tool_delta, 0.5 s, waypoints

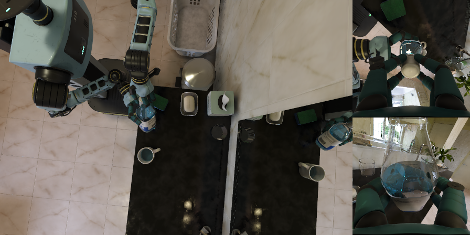R -137 994 78, 57 6 -82, -77 -31 -56, 64, tips 19 -43 131, 19 38 131, -19 39 131, -19 -43 131. L -130 882 135, -4 89 -45, 72 -28 -63, 12, tips 20 12 130, 19 -16 130, -19 -15 130, -19 13 130. Camera 1189, 0 100 8, 100 0 0

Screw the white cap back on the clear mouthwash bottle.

R501500499500500500484t500518498i500474495m500473495r500529495 L499499501500500635488t499486494i500522490m499520491r500481491
